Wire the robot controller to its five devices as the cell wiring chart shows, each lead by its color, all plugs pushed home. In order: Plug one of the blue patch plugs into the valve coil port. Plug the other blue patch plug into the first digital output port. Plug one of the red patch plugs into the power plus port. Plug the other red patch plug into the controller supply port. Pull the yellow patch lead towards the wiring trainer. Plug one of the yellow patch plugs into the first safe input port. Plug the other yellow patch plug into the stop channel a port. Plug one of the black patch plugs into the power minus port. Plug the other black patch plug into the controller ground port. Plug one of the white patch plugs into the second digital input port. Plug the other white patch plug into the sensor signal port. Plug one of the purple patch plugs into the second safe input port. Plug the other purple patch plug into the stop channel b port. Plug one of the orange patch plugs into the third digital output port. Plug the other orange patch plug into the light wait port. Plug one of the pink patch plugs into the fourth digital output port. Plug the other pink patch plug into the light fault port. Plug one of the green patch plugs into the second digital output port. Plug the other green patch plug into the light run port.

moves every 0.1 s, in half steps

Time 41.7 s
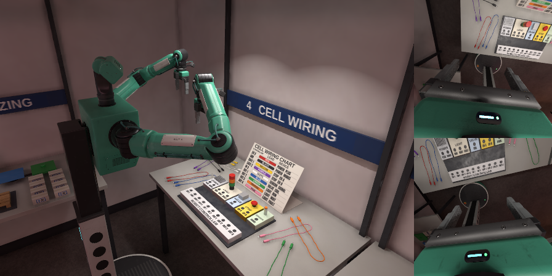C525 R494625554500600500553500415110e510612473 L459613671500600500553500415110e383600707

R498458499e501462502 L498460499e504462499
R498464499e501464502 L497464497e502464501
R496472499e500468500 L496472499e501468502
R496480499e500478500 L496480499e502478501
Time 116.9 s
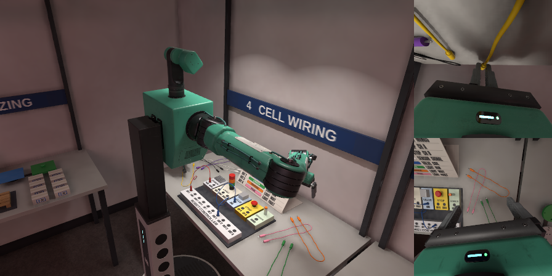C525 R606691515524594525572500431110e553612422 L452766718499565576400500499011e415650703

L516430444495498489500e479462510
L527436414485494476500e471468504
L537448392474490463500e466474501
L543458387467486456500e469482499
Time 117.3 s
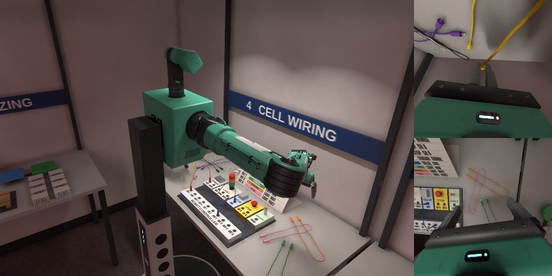C525 R606691515524594525572500431110e553612422 L458753701508573568401516494011e409643704

L551462385462484453500e475488498
L554464384458482455500e482492498
L554466384454480457500e488496497
L551468385452478460500e494500498
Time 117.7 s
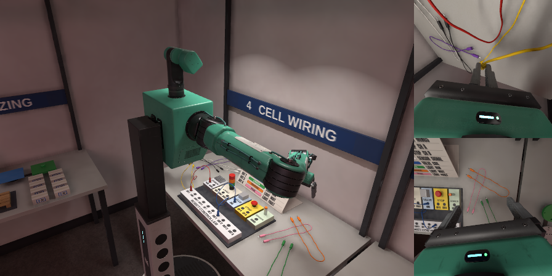C525 R606691515524594525572500431110e553612422 L469745676526585546414542471011e405641704

L549468384448478463500
L549468384446478466500
L545468383444476469500
L535470374443476474500
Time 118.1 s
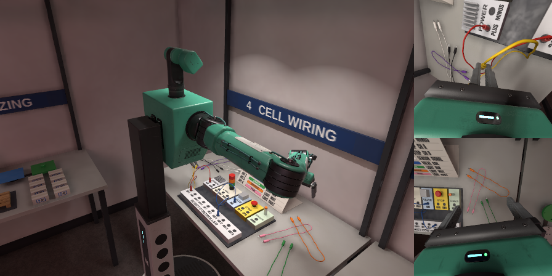C525 R606691515524594525572500431110e553612422 L479739654540589521430545444011e404643703

L522474368442478478500e507532490
L510480364443480481500e506538487
L499488362442480485500e503550481
L491500363445482489500
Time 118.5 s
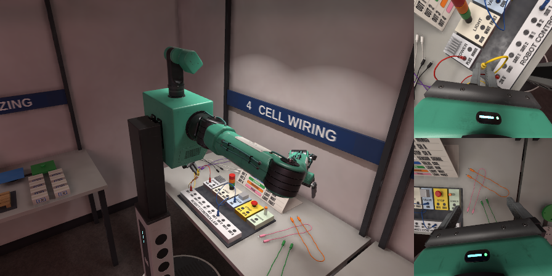C525 R606691515524594525572500431110e553612422 L482734622554584488450520416011e405652699

L488514371450486493500
L489536394467492495500
L490556421487496498500
L493564457e517554468
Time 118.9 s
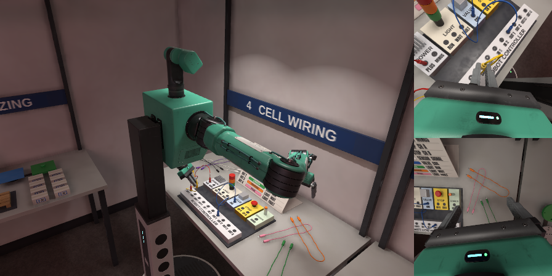C525 R606691515524594525572500431110e553612422 L481740600558577472456500410011e406669690

L495560487
L500542500
L504522505
L508512510
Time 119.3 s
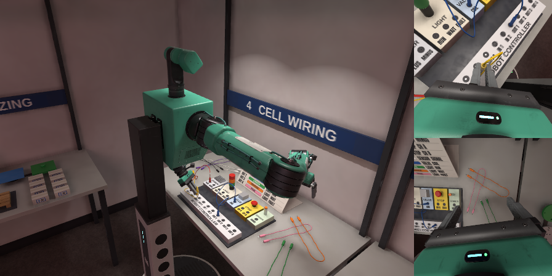C525 R606691515524594525572500431110e553612422 L481751597558577472456500410011e408673688

L511510512498500499500
L512508511
L509506508500500500500
L504504505
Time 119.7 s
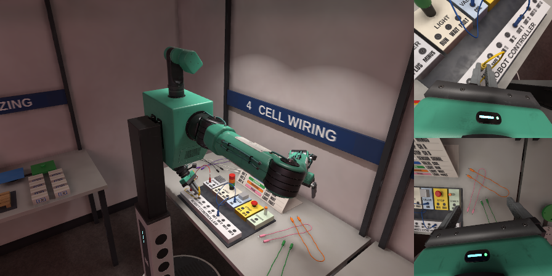C525 R606691515524594525572500431110e553612422 L484753599558577472456500410011e409673688

L501502503
hold
hold
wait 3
L496500502
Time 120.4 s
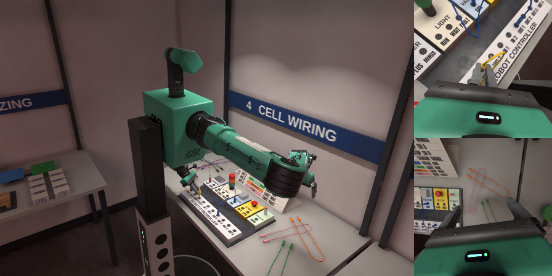C525 R606691515524594525572500431110e553612422 L484753600558577472456500410011e410673688

hold
hold
hold
L498502499
L498508499
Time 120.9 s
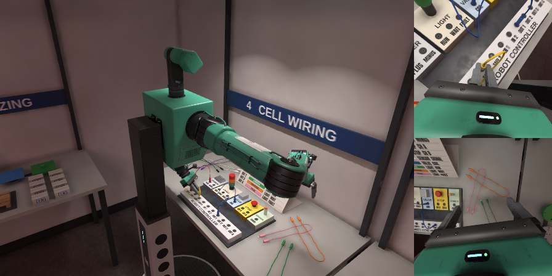C525 R606691515524594525572500431110e553612422 L484754600558577472456500410011e409673688

L500510500
L499510502
L497510501
L497510501
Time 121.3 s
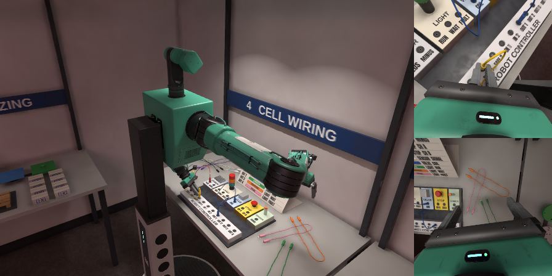C525 R606691515524594525572500431110e553612422 L484756600558577472456500410011e409674687

hold
hold
hold
L497506501
L497510501
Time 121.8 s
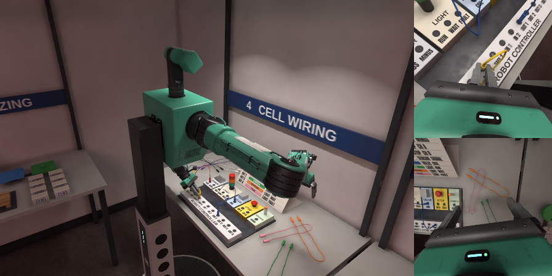C525 R606691515524594525572500431110e553612422 L484757600558576472456500410011e409674687

L497514501
L497514498
L496518499
L496518499
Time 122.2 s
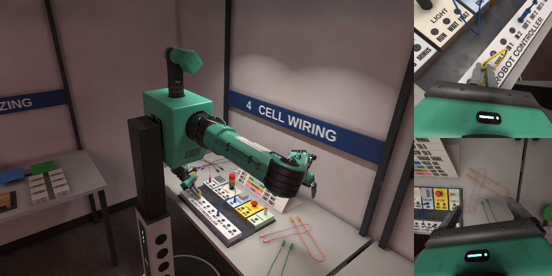C525 R606691515524594525572500431110e553612422 L484759600559576472457500410011e409675686

hold
L497512501501500503515
L497508501501500503509
L498502499e516500506
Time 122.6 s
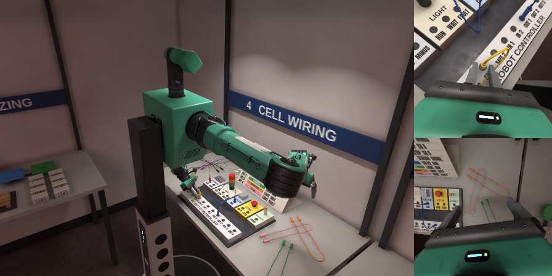C525 R606691515524594525572500431110e553612422 L484760600558576472457500410020e409676686

Le513498506
hold
hold
hold
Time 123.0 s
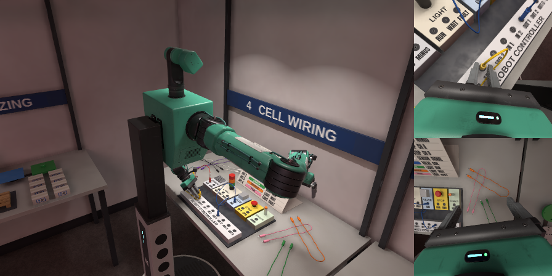C525 R606691515524594525572500431110e553612422 L484760600558577472457500410020e410676686

L497498501
hold
hold
L489482505
L476462510500500500507
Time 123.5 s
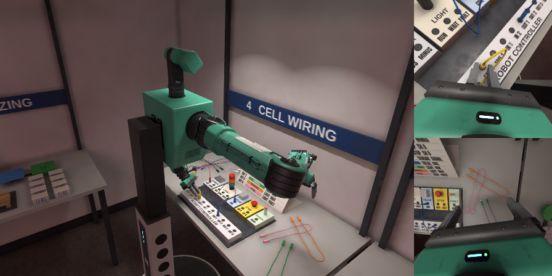C525 R606691515524594525572500431110e553612422 L483757601558577472457500410020e409674687

L461442519
L454426529502502501500
L459424554517506504500
L471432579532510510500
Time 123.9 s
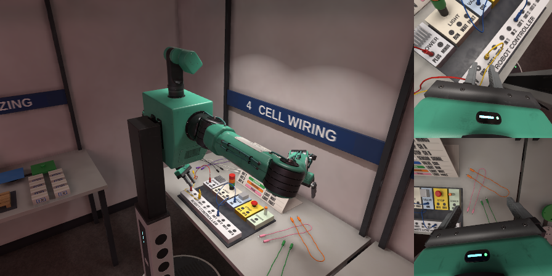C525 R606691515524594525572500431110e553612422 L474742610555580477454506412027e401661694

L485454594547516517500e510434538
L492474601556520524500e532456531
L498492600558524529500
L499504598557526534500
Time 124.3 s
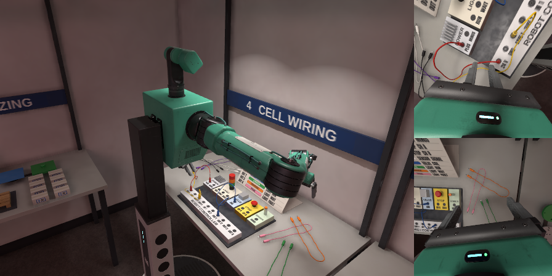C525 R606691515524594525572500431110e553612422 L474737631538592504437529428027e405650700

L498514595555526537500
L497520597552526540500
L498526595549526545500
L501530595547524549500e582516507
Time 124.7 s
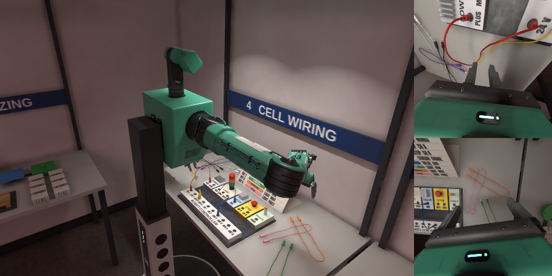C525 R606691515524594525572500431110e553612422 L473742652513593535416529454027e417651703

L501538592542524548500e583518503
L499544591539522550500
L498548585532518548500
L498550578525514541500
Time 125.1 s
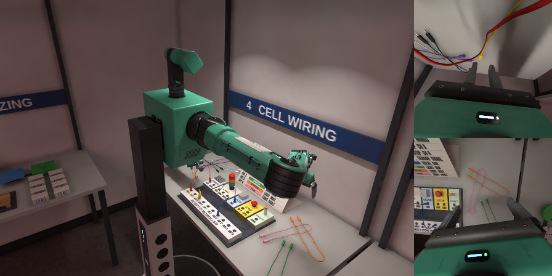C525 R606691515524594525572500431110e553612422 L474752671489581558404506473027e433655702

L497550561515508524500
L495546543508504510500
L495536528
L496524517
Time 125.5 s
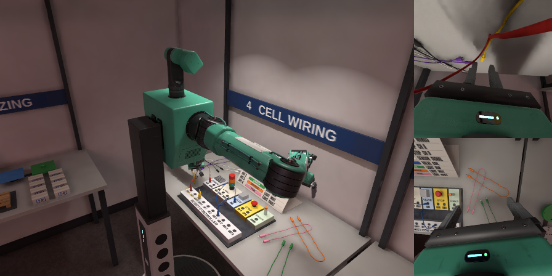C525 R606691515524594525572500431110e553612422 L473760679484576563403500476027e437659700

L497512508500500500500
hold
hold
hold
L492506519500502500500
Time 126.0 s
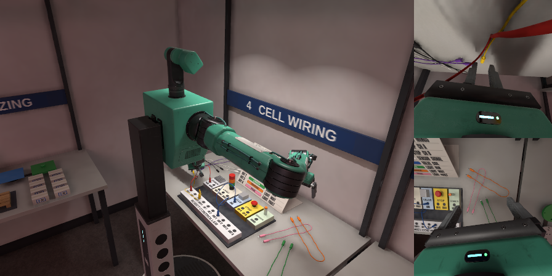C525 R606691515524594525572500431110e553612422 L473762680484576563403500476027e437659700

L487514537498504499500e488486507
L486526539498504499500e492490504
L490534532500504500500
L494532520
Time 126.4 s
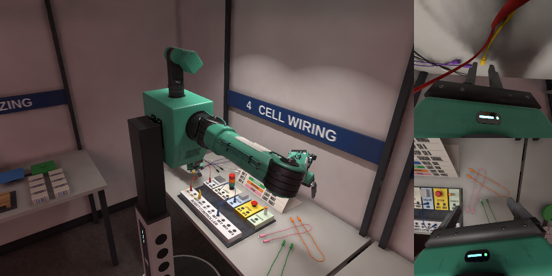C525 R606691515524594525572500431110e553612422 L471767688486577563402500479027e435658701

L494524508
L497516501
L498510499499500497473
hold
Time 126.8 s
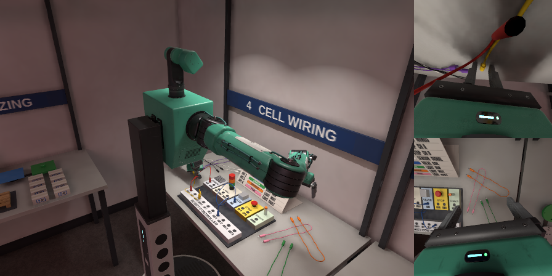C525 R606691515524594525572500431110e553612422 L471771689487577563402500479027e436660700

L497502501
hold
hold
hold
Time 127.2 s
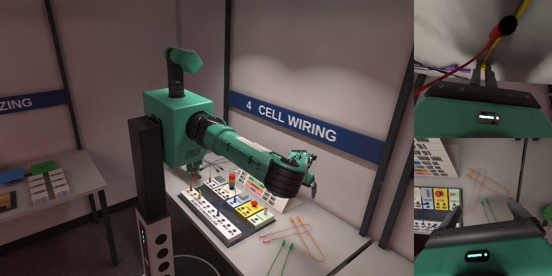C525 R606691515524594525572500431110e553612422 L471771689487577563402501479011e435660700

hold
hold
hold
hold
L497482498
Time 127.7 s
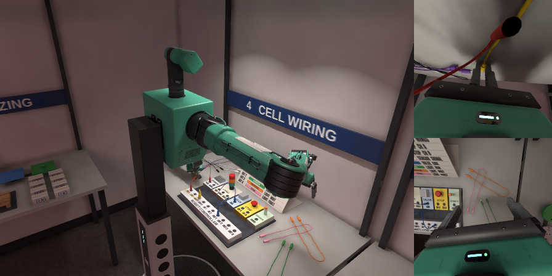C525 R606691515524594525572500431110e553612422 L471771689487577562402500479011e436660700

L492460490
L481442471
L467434449
L452436424499496490500e469488506
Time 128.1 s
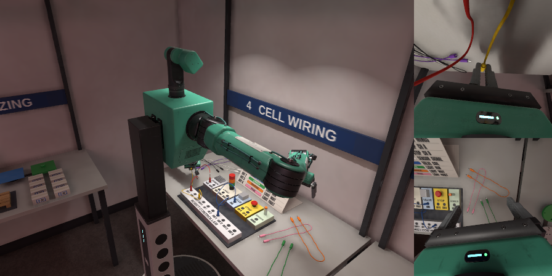C525 R606691515524594525572500431110e553612422 L466758681488577562402502479011e431656702

L443444406498490477500e462498499
L443452394495486468500e458512491
L451458390493484464500e463526483
L457464382491482460500e470540477
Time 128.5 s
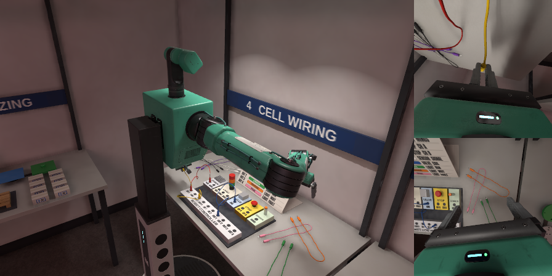C525 R606691515524594525572500431110e553612422 L455748658501581558408524468011e422658700

L465472380489480456500e478552468
L478476375485476451500e484562460
L495480371480474448500e484572448
L513484374475474447500e471576439
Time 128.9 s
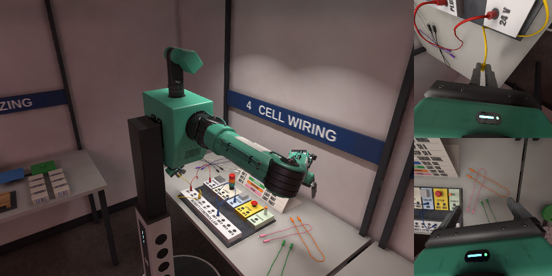C525 R606691515524594525572500431110e553612422 L452743630522584549430549448011e418671692

L530486380473474448500
L552488388468472447500
L571490398466474450500e515558445
L586490408463476455500e528550451
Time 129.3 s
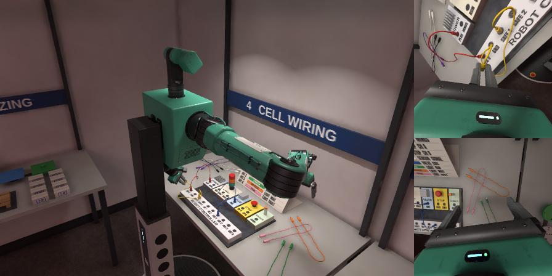C525 R606691515524594525572500431110e553612422 L465741606545582535463553424011e416686678

L596490418463478458500e535544456
L601490428464480464500e540538459
L606488436465482469500e545532463
L613488446467484470500e551526467
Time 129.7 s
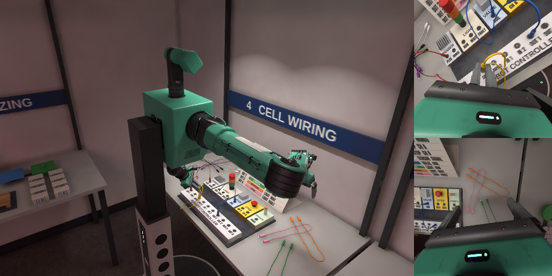C525 R606691515524594525572500431110e553612422 L485739592559577524486539409011e425695668

L617490456469488474500e555522472
L621490461470490477500e558518474
L623492465472490481500e560514473
L623494467473492482500e562510472
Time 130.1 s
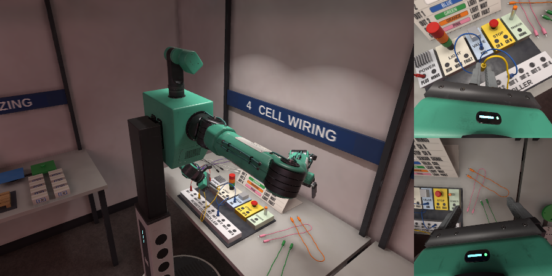C525 R606691515524594525572500431110e553612422 L514737582571570513502516401011e437700661

L623498472475492483500e562508472
L622504476477494487500e565508472
L618512478482496490500e565506469
L602526482490498493500e560502468
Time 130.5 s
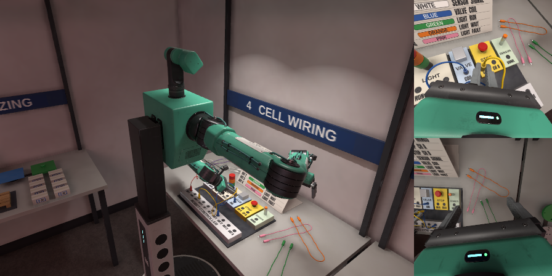C525 R606691515524594525572500431110e553612422 L541739576576565506507501400011e450702654

L577540487
L542552495
L511554502
L497544505
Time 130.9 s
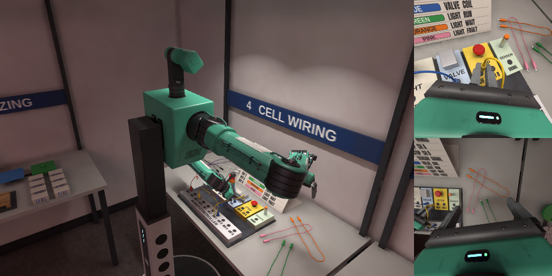C525 R606691515524594525572500431110e553612422 L549748574577564506507500400011e455703648

L495532504e501502498
L497518501
hold
hold
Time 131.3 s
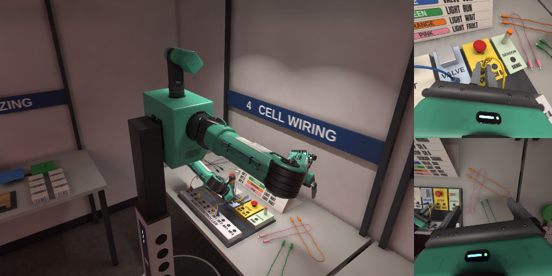C525 R606691515524594525572500431110e553612422 L549753574576564506507500400011e455703648

hold
hold
L497500501
hold
L497502498
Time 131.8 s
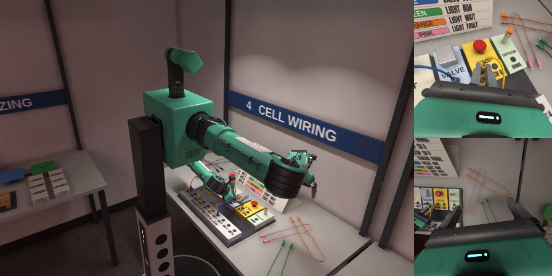C525 R606691515524594525572500431110e553612422 L548753574576564506507500400011e455703648

L497506498
L497508498
L497510501
L497510501
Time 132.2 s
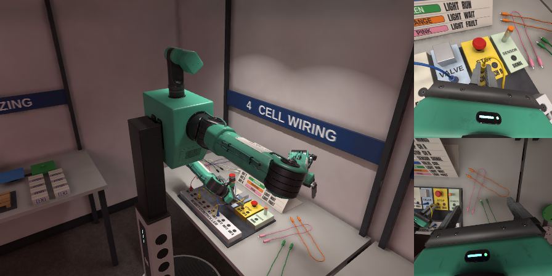C525 R606691515524594525572500431110e553612422 L548755574577564506507501400011e455704647

L497508501
L496506499499500502500
L497504498
hold
hold
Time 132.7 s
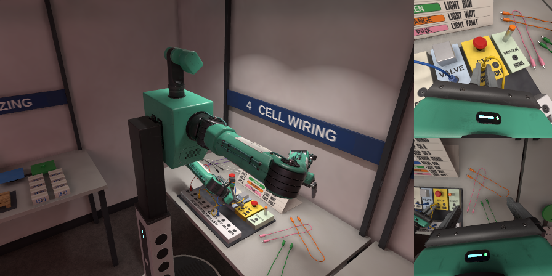C525 R606691515524594525572500431110e553612422 L548756574576564506507501400011e455704647

L497506498
L497510498
L497512498
L497514498
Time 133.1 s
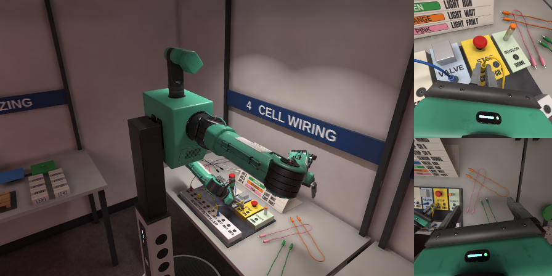C525 R606691515524594525572500431110e553612422 L548757574577564506507501400011e454704646

L497518498
L496520499
L496516499
L496514499498502503515
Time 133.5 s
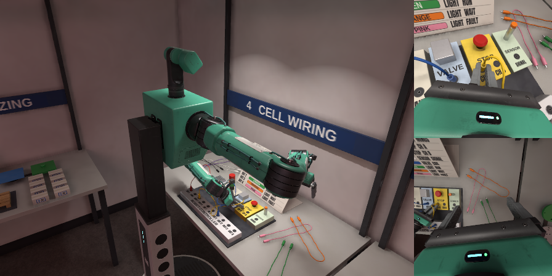C525 R606691515524594525572500431110e553612422 L548759574578563506507501400011e454704645

L496510499499502504509
L494504501e508496506
L499490502499500502500
L496494502
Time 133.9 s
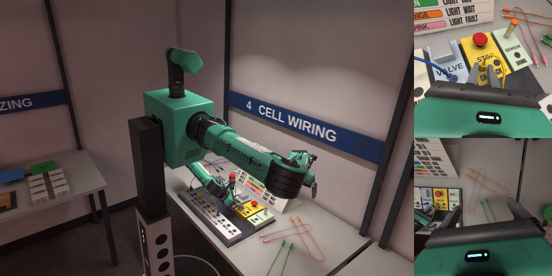C525 R606691515524594525572500431110e553612422 L548759574576564506507501400020e455704646

hold
hold
hold
hold
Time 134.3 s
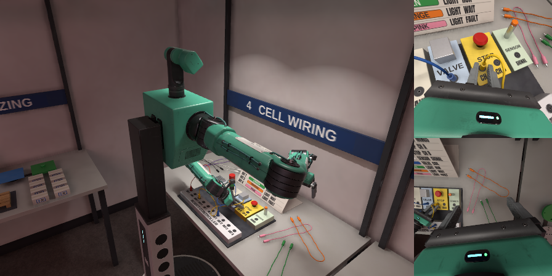C525 R606691515524594525572500431110e553612422 L548759574576565505507500400020e455704646

L484482499
L468464498500500500506
L446446497
L433430503498500499500e465494530
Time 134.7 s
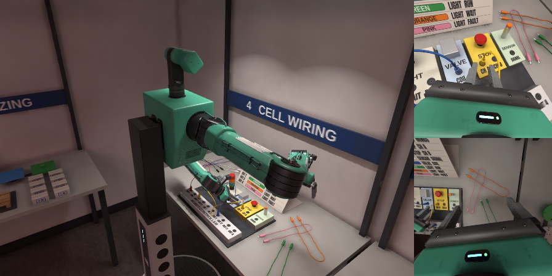C525 R606691515524594525572500431110e553612422 L540750574576565505507500400026e450704649

L440412532491496499500e461482554
L456398565480492501500e456468576
L467398584466488504500e448454591
L475406594456484504500e443444595
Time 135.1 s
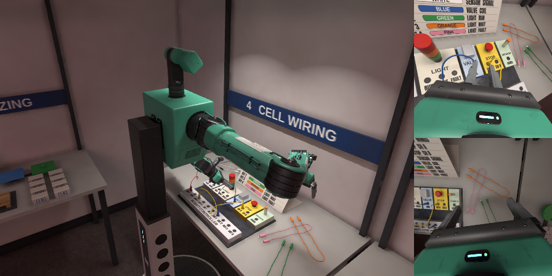C525 R606691515524594525572500431110e553612422 L531729588574567498514482403026e441697664

L481410603449482507500e437430600
L482418609447480510500e433416599
L480428612443478512500e427400598
L476440611444478515500e424390588
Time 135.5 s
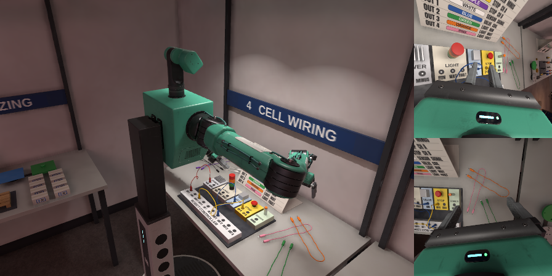C525 R606691515524594525572500431110e553612422 L527713611570569481531447421026e426679686

L479454606447478517500e428388575
L482470599449478519500e439394558
L484486588454480518500
L487492580461484519500
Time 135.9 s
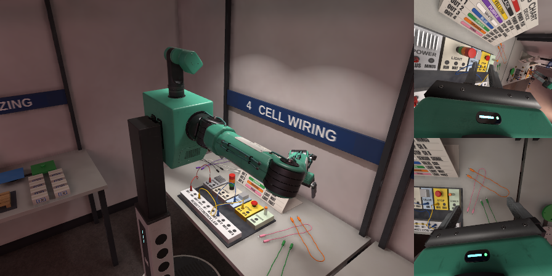C525 R606691515524594525572500431110e553612422 L524708632564569467550430450026e412657699

L488498571466486518500
L489500567469486518500
L486502560469486518500
L485504558471488519500
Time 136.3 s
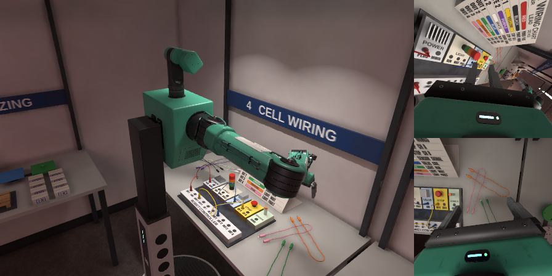C525 R606691515524594525572500431110e553612422 L522708647558569456565429473026e407645703

L485510562472488520500
L483518568468486522500
L483530583464482529500
L483542597458480534500
